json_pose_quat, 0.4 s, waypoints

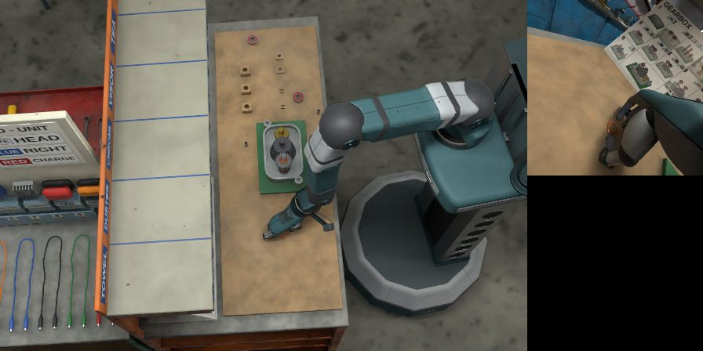R 521 84 8, 0 0 -100, 99 15 0, 21, tips 17 22 107, 17 71 107, 7 43 74. Camera 603 628 1827, -3 -37 -93, -98 19 -4
{"arm": {"position": [0.521, 0.084, 0.008], "rotation": [0.001, 0.653, 0.757, 0.001], "gripper": 0.021, "thumb": [0.017, 0.022, 0.107], "index": [0.017, 0.071, 0.107], "middle": [0.007, 0.043, 0.074]}}

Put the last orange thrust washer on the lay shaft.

{"arm": {"position": [0.520, 0.084, 0.007], "rotation": [0.001, 0.653, 0.757, 0.000], "gripper": 0.014, "thumb": [0.018, 0.027, 0.107], "index": [0.018, 0.066, 0.108]}}
